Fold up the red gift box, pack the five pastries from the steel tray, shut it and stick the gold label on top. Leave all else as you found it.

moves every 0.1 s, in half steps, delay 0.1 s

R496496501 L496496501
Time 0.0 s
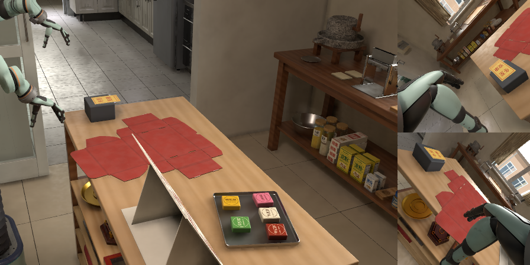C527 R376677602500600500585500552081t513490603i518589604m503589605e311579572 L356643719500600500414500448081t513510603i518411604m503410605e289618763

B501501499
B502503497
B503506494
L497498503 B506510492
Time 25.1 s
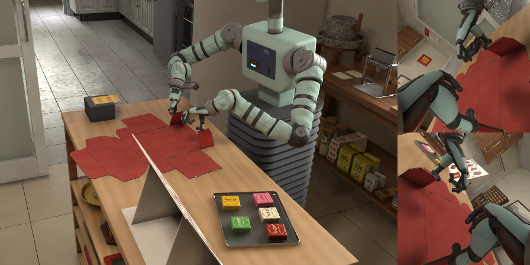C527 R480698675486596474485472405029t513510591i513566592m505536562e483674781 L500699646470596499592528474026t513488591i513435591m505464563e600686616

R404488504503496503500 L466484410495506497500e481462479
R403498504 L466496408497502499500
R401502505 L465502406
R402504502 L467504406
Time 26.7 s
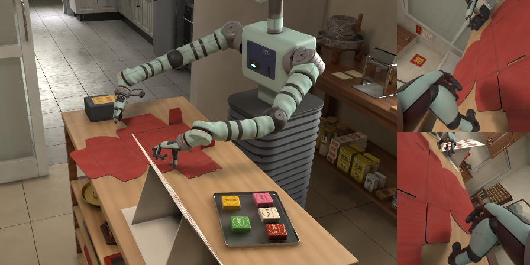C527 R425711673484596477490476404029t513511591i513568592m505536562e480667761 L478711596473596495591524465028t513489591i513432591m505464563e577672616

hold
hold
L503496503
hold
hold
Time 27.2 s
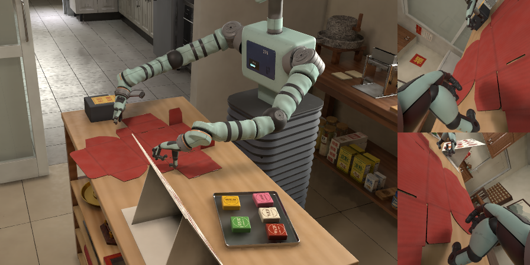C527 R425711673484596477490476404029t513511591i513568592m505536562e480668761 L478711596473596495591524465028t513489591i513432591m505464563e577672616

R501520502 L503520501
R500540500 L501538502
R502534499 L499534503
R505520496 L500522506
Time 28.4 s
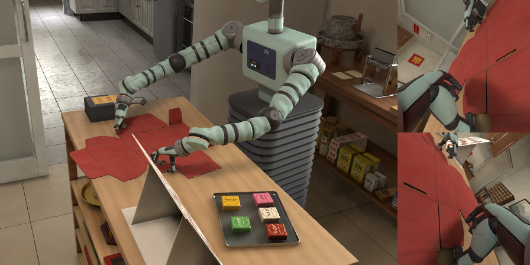C527 R427718670484596478490477403031t508509591i513568592m505536562e482670755 L476719599474596495591523465031t509491591i513432591m505464563e573674620

R506482492 L497480509t506496499
R510470491t508504498 L497470511501498504500t506495498
R517452486492506501500t509505498 L494454519502492508500t507495497
R522440478487510500500t509506497 L485442526506486513500t508494497
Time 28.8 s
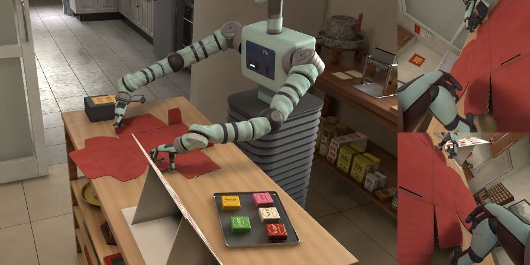C527 R427714669483596478490476403031t509508592i513568592m505536562e482669757 L475715599473596495591524466031t509492592i513432591m505464563e575674619

R529444465485510501500t511506497 L478442535507484515500t509494497
R529456455485510499500 L470456543506484513500t510495497
R531474448490510495500t512502499 L463474548509484508500t510498498
R535488445493510492500t506499501i500498500 L459486549509484503500t507501500i500502500
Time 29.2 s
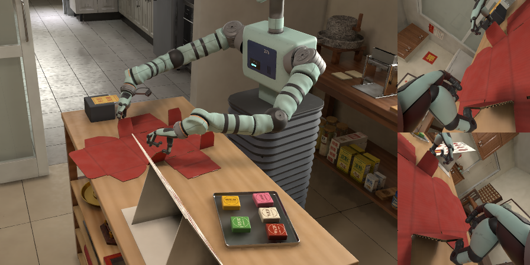C527 R432701663481594470483467407023t513517589i513568592m505536562e480667760 L471702606465594495592533477023t512483588i513432591m505464563e577674617

R537502446495510491500t504496502 L462500552511486501500t501502502i500503500m500500499
R538512450497508490500t499497502i500497500 L467512553510488499500t498499502i501507499m500500498
R538516454498504492500t497500500i500498499 L472516551509492501500t498490499i502513496m500500497
R536526463496500493500t497508499i501492498m500500498 L479526547509498501500t500484496i502516494
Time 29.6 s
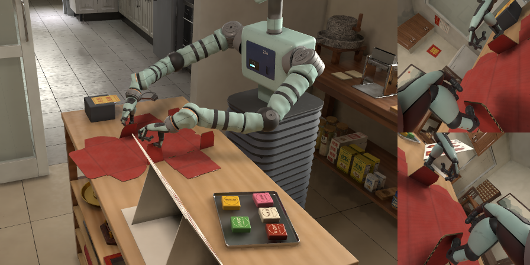C527 R439703651486594469475466409024t516515590i513565592m505536562e481667753 L462703617466594499594534489020t514483590i514438591m505463561e572674622

R531538473496500493500t499516496i502485495m500500497 L485538538506500500500t502482494i503515494m500500497
R523546480499500496500t502522493i504480491 L488546529504500501500t500507502i499493504m500500502
R516542484499498498500t502518494i503485493m500500497 L492544520t499515504
R510532491t499487503i498510505m500500502 L497534511t499519505m500500503
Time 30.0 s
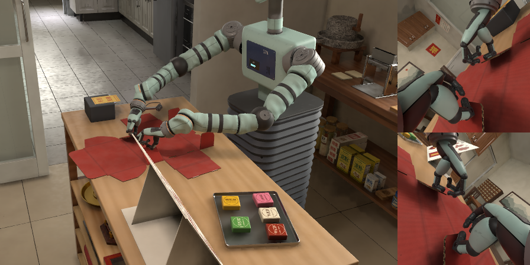C527 R445713644490594467474466410000t515532586i517548585m505536559e486671746 L458713624466594503593534491006t514473588i516446589m505464560e568677628

R508516498t498478506 L500516506t500513503
R504496501t498478505i497512505 L503496503t500509502m500500501
R504468505t500483502i499506501m500500502 L507470502499502498500
R503438510502496499500t500486501i499505500 L510440499499506498500t500508501i499497500
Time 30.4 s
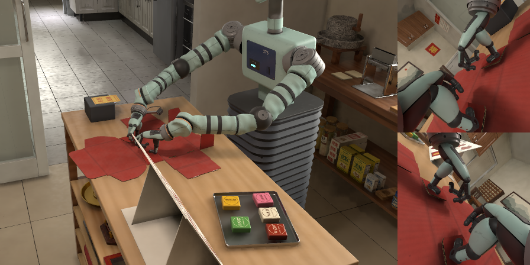C527 R445715643491594467475466409021t513515591i514560591m505536561e487672743 L458715625466594503594534490023t513487591i514439592m505464562e566678630

R506426525506486500500t500490500e473464526 L526426496499514496500t500505500
R512428542508476499500t499498499i499505500e471462535 L544430494499524490500t499501499i499495500
R513438559511470496500t499505499 L560438489498530488500t500497499
R508448571511470496500t500506499i500503500 L570448482499530490500i500497500
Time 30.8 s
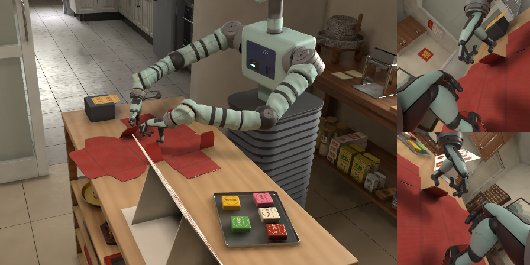C527 R447700650495596471486471405033t513506591i513565591m505536562e482666750 L465700624472596506593529478031t513492591i513435592m505464562e570674623

R500468584508480498500i500502500 L578468468499520492500
R491488595504490499500 L584486456501510496500
R486498599t500501500 L587496451
R485502602 L589502450499502498500
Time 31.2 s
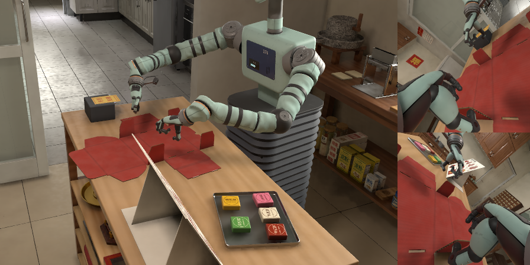C527 R446695669499597475498475403029t513511591i513568591m505536562e478663765 L482695616477597508591525466029t513489591i513433592m505464562e581672614

R485504602501498497500 L588506448
R484508600 L588508448
R483522596 L582520448
R480538588 L574538449
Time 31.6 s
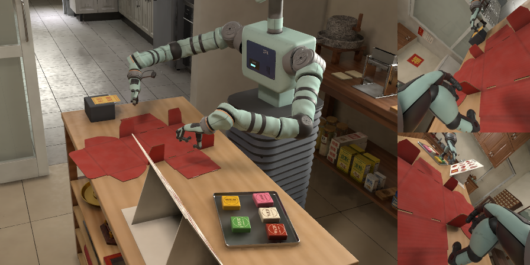C527 R442697691499597476499476403029t513511591i513568591m505536562e479664784 L501697605477597508591524466029t513489591i513433592m505464562e599674608

R481560569 L557560456
R482572548 L539570464
R489546525 L519548481
R498514507 L507514496
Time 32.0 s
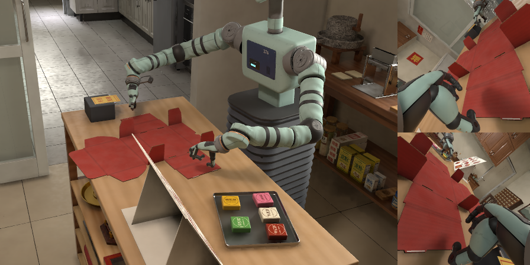C527 R438710704500597476499476403029t513511591i513568591m505536562e484670792 L512711596477597508591524466029t513489591i513433592m505464562e609679609

hold
hold
L503496501
hold
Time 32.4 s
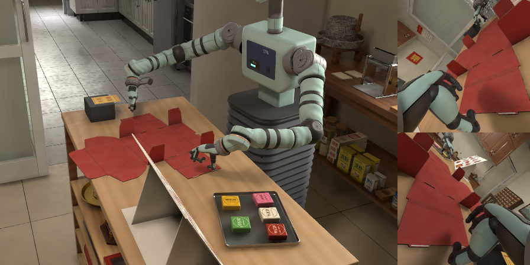C527 R438711705500597476499476403029t513511591i513568591m505536562e484670792 L512711596477597508591524466029t513489591i513433592m505464562e609679609

R501496502
R501494502 L502496499
L502494499
hold
hold
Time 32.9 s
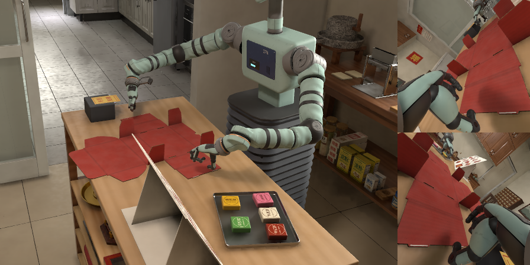C527 R438711705500597476499476403029t513511591i513568591m505536562e484670792 L512711595477597508591524466029t513489591i513433592m505464562e609679609

hold
R498520501 L498520501
R496540499 L496540499
R499536496 L496536501
R503522497 L497522505500500500500
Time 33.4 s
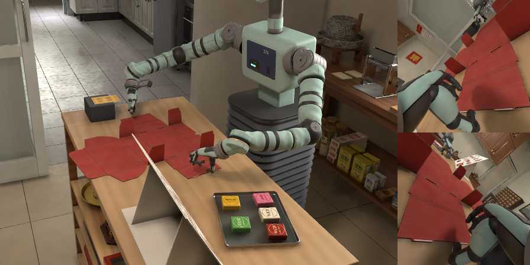C527 R437715705500597476499476403029t513511591i513568591m505536562e485673790 L511716595477597508591524465029t513489591i513433592m505464562e608681610

R508510493 L497510509
R511500490 L494502515
R512500486 L490500516t500499500
R510500484 L490500516
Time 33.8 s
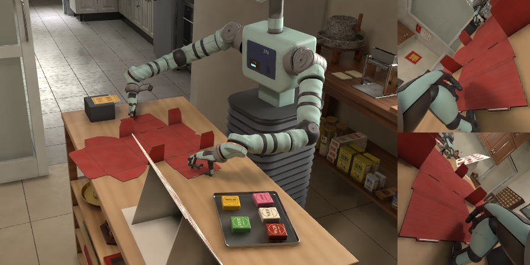C527 R438718703500597476499476403028t512511591i513568591m505536562e485674789 L510719597478597508591524465028t512489591i513433592m505464562e606682612

R508500487 L492500513
Rt504502499 Lt504498499
R506494492t505503499 L494494508t505497499
R506488492t506504499 L494488508t506496499
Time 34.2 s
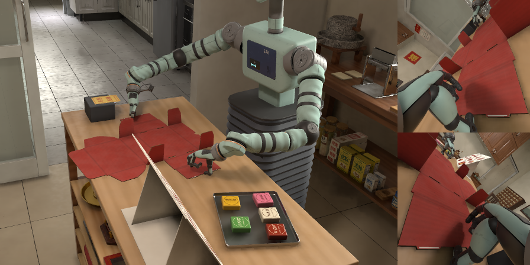C527 R439718702500597477499477403031t509509591i513568591m505536562e485674788 L509718598478597508591523465030t509491591i513433592m505464562e606682612

R506480492t507504498 L494480508t507495498
R510472492t508505498 L497472511
R513464489494502500500 L497464516504500505500t508494497
R518458484489502499500t509506497 L492460520505500509500t509494497
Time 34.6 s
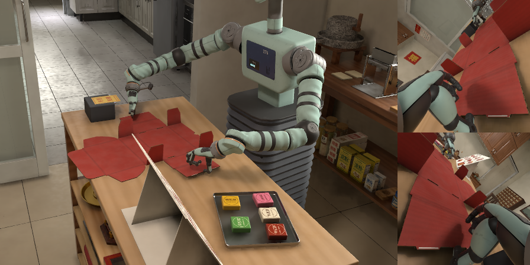C527 R438715702500597477499477403031t509509592i513568591m505536562e484673789 L509715598478597508591523465030t508491592i513433592m505464562e606681611

R518460479489500499500e496492501 L487462525506498511500t510494497
R520466472489500497500t510505497e496494499 L482466529506498511500t510495497
R523474467489502497500t510504498 L479474532505500509500t511497498
R523480467491502499500t509501498 L477480533504500507500
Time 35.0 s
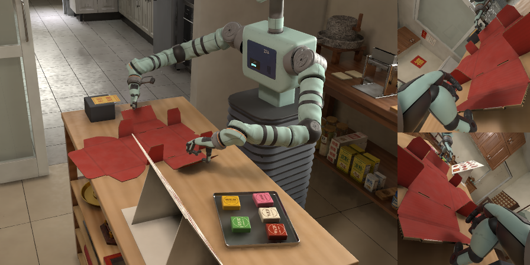C527 R441705699499595470499470405026t511514590i513568591m505536562e484670791 L507706601472595510589530465025t511486589i513433592m505464562e607680610

R524486465t508498499 L476486535504498505500t508502499
R524486471496500499500t506496500 L483486531t506504500
R505484503t503494501 L505484503t504506501
R485472532t503494501 L525474473t503507501
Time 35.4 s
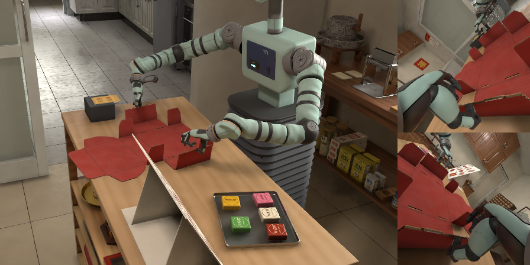C527 R445701692500594467499467406023t519517588i513568591m505536562e483669789 L502701607469594512588533466022t519483588i513433592m505464562e605680610

R481444533t497495501 L524444471t497505501
R488426523t494498501 L517424482t494502501
R495448512t493499500 L510448492t493500500
R501480502 L504480499
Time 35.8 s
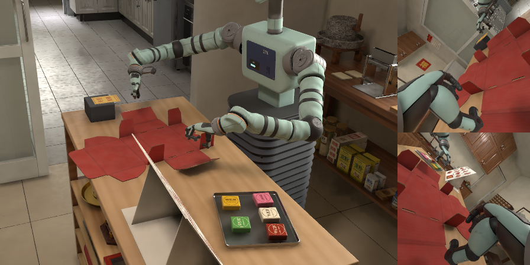C527 R442691698499594466499466406029t518511591i513568591m505536562e482664794 L506691602468594512588534467028t518489591i513433592m505464562e608674606

Rt498500500 L500496500
hold
hold
hold
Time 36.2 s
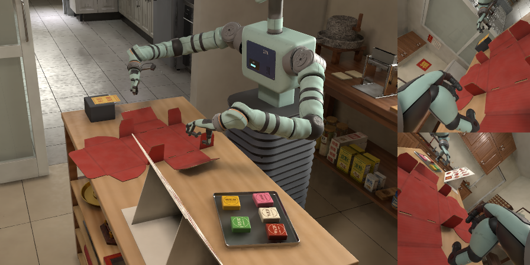C527 R441689698500594466499466406029t513511591i513568591m505536562e481663794 L506689602468594512588534467028t513489590i513433592m505464562e608673605

R503496503
R503498503
L503498501
hold
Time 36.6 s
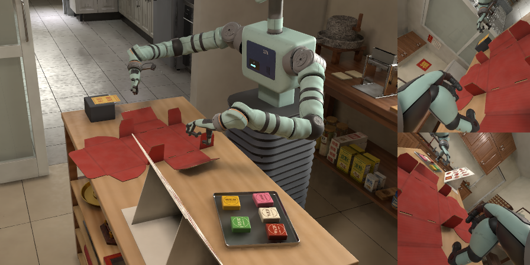C527 R442689698500594466499466406029t513511591i513568591m505536562e481663794 L506689602468594512588534467028t513489590i513433592m505464562e608673605

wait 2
Lt500502503i500497504m500500503
Lt502507510i500490511m499498518
Lt500514513i502483512m499481535
Lt499518509i504485507m499453537
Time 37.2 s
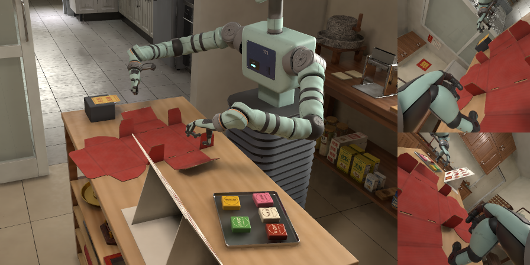C527 R442689698500594466499466406029t513511591i513568591m505536562e481663794 L506689602468594512588534467036t515493597i513425600m504464574e608673605

Lt499514504i505490502m499455524
Lt499508500i502496500m499469507
Li501498500m500484500
hold
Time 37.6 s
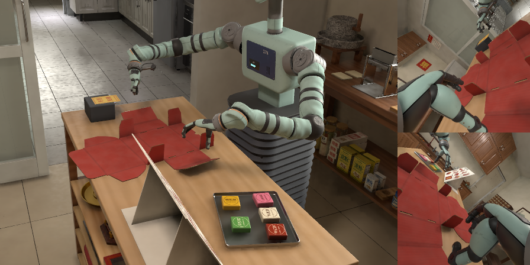C527 R442689698500594466499466406029t513511591i513568591m505536562e481663794 L506689602468594512588534467081t513510604i517411604m503417606e608673605

hold
Rt500499503i500503504m500500503
Rt502493509i501509511m499502517
Rt501486512i502516512m498519535
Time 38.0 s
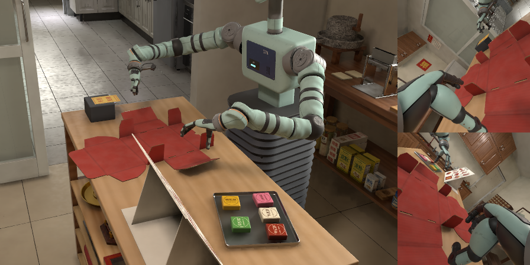C527 R442689698500594466499466406030t513510592i513570594m505536565e481663794 L506689602468594512588534467081t513510603i518411604m504410605e608673605

Rt499482509i504514508m499547537
Rt500486504i504511502m499545524
Rt500492500m500531508
Rt499497500m500516500
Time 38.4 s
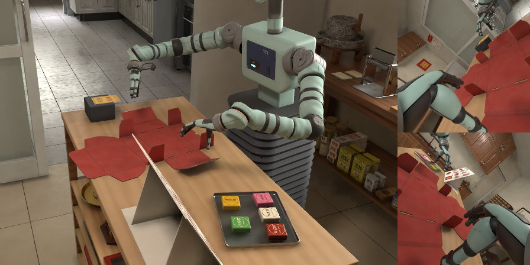C527 R442689698500594466499466406080t514491604i517588604m503579606e481663794 L506689602468594512588534467081t513510603i518411604m504410605e608673605

hold
hold
hold
hold
R527498500503492510500t500503501i500496501m500497500 L481498540496508495500
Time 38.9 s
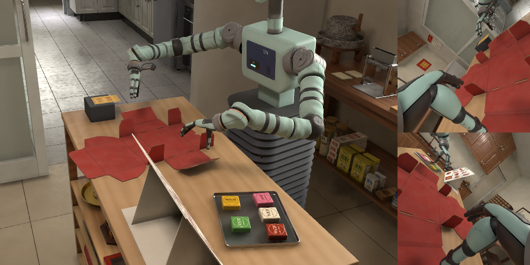C527 R442689698500594466499466406081t513490603i518590604m503589605e481663794 L506689602468594512588534467081t513510603i518411604m504410605e608673605

R554500499506484519500t500507501i500493501 L462502576492514490500
R561502499507482523500t500504501m500495500 L453502589491516486500
R561502499507482523500t500506500i500494500m500495500 L453500589491516486500
R561502499505480522500t500505500i500495500m500495500 L454500586491516486500
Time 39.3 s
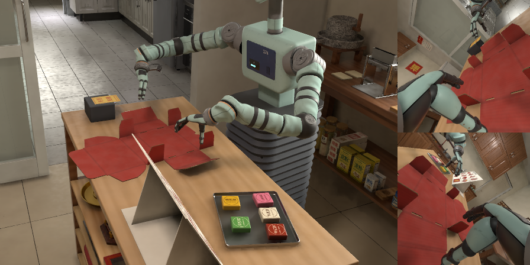C527 R450690697491595469511470405077t513495604i518583605m503586605e482662797 L500690615476597510587526458081t513510603i518411604m504410605e599672606

R563502499505480522500t500505500i500494500m500495500 L454502586491516486500
R563502499507480521500t500505500i500495500m500495500 L454502586492516488500
R561502499507482521500t500505500i500494500m500495500 L456502586492516488500e420490539
R560502497507482521500t500505500i500495500m500495500 L456504586492516488500
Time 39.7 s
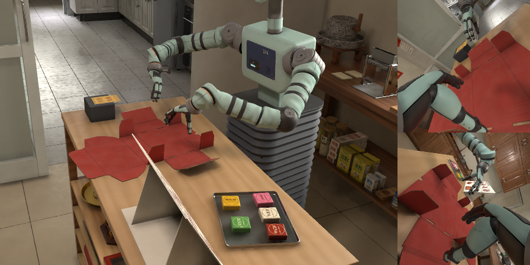C527 R463691697479593471530478407065t513500605i517576605m503580605e484662800 L489691634488599506583514446081t513510603i518411604m504410605e583668611

R562502497507480521500t500505500i500494500m500493500 L458508583494514487500
R563502499507480521500t500505500i500495500m500495500 L464528571494512489500
R560504497507482521500t500507500i500494500m500493500 L474552550496510493500
R553510495506484519500t500504500i500495500 L488566527497506497500
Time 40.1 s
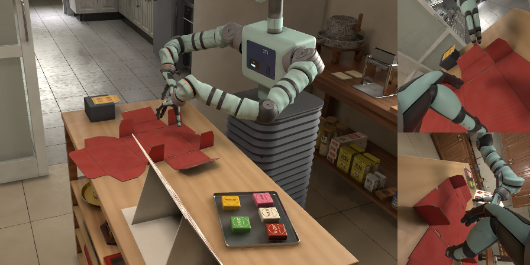C527 R476692697467590472546489412052t513506605i517569605m504573605e484661801 L480696652499600501577502436081t513510603i518411604m504410605e567666621

R545516496506486517500t500506500i500495500m500493500 L499572509
R528526495504490511500t500510500i500495500m500490500 L503566501
R511534494502494506500t500511500i500493500m500493500 L504556499
R500536494t500509500i500496500m500495500 L502544499
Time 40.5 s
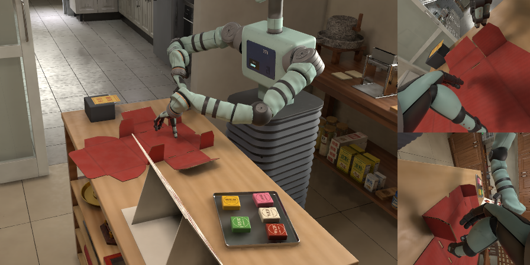C527 R484696696459587472555499417037t513514605i517563605m504564605e484665799 L478711655501600500575500434081t513510603i518411604m504410605e565672627

R496536495t500504500i500496500m500495500 L503532501
R497522499t500503500i500496500m500495500 L504520499
Rt500508498i500495499m500497499
Rt500501500i500499500m500498500
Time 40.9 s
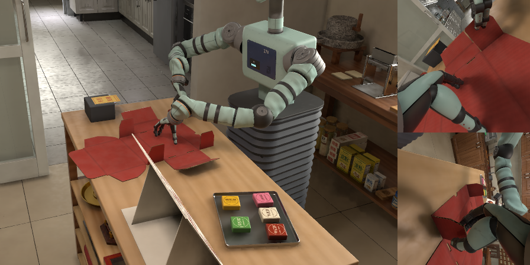C527 R484703695458586472556500417023t513522605i517557605m504557605e486669798 L478717655498600501575502434081t512510603i518411604m503410604e566675629

Rt500504499i500498500m500498500 L502516499
R499498498t501513496i500492498m500495499 Lm500500502
Rt500502500i500497500m500496500
Rt500500501i500498501m500496500 Lt501500500
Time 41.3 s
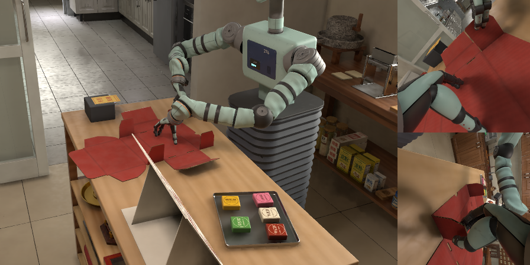C527 R484704695459586472556500417012t513529603i517553604m504554605e486669798 L478717656498600501576503435081t512511603i518411604m504411604e566676629

Rt499497503i500500502m500497501
Rt500500501i500497500m500496500 Lm500499502
Rt500504500i500495500m500495500
Rt500506500i500495500m500495500
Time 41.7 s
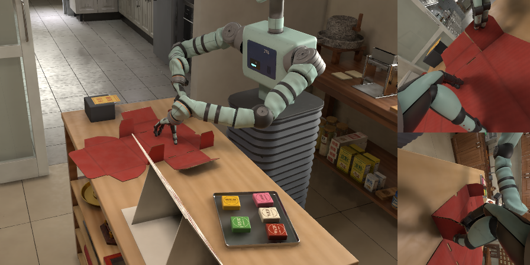C527 R484704695458586472556500417008t513529605i517550605m504549605e486669798 L478717656497600501576503435081t513511603i518411604m503411605e566676629

Ri500495500m500495500 Lt501499500m500499502
Rt500502500i500494500m500496500
Rt501514494i500491496m500496497
Rt503527486i499484491m500492495
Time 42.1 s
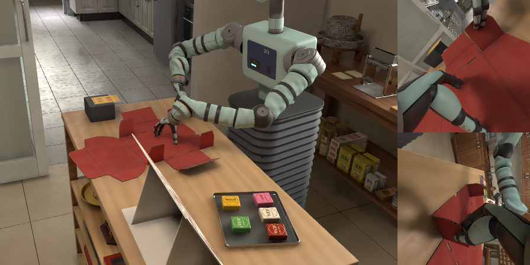C527 R484704695458586472556500417000t513532605i517545606m504545606e486669798 L478717655497600502576503435081t513511603i518411604m503411605e566676628

Rt505535478i498479487m501490493
Rt505533479 Lm500499501
R497496499502500499500i498478487m500488493
R498494492503500497500 Lt501499500
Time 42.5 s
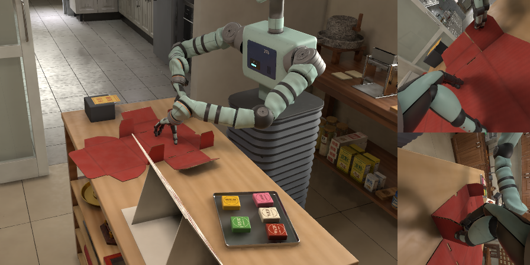C527 R484704695458586472556500417000t514535604i518544605m507545605e486669798 L478717655497600502576503435081t513511603i518411604m504411605e566676628

R494492487504500492500
R487490485507500489500 Lt501498500m499499501
R480488485509500489500
R474490485509500489500 Lt501497500
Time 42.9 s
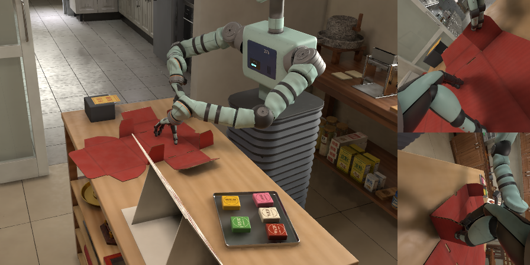C527 R483703693463589475556500417000t514535604i518544605m505545605e483667794 L478717655497600502576503435081t513510603i518411604m503410605e566676628

R471490482510500486500 Lt502496501
R468494479512500484500 Lt502495502
R465496476512500484500 Lt502495501m502502502
R463502476510502484500 Lt503496501m502503502
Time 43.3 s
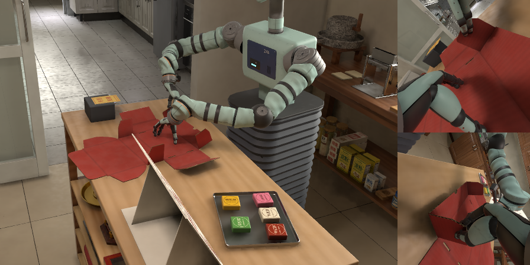C527 R478701689474595482556500417000t514535604i518544605m505545605e480664787 L478717655498600501576502435081t512509603i518411604m501408605e566675629

R465510476508502487500 Lm503504502
R465518478t505532480i498479488m499486492 Lm503505502
R466524480502500499500 Lm503506502
R472528484 Lm503506502
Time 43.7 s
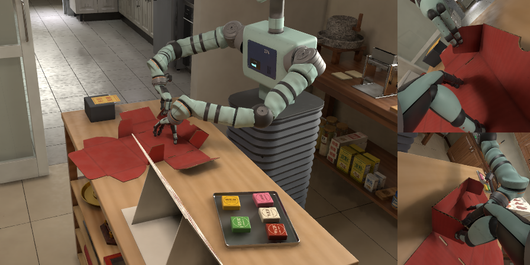C527 R471702685483598488556500417000t513535604i518544604m505545605e478663778 L478717655498600501576502435081t513508603i518411604m502407605e566675629

R479528488t504525487i499484492m499489494 Lm503507502
R487520494t501509497i500494498m499496498 Lm503507502
R496512499t501500500i501500500m501500500 Lm503508502
Rt501499500i501501500m501501500 Lm504508502
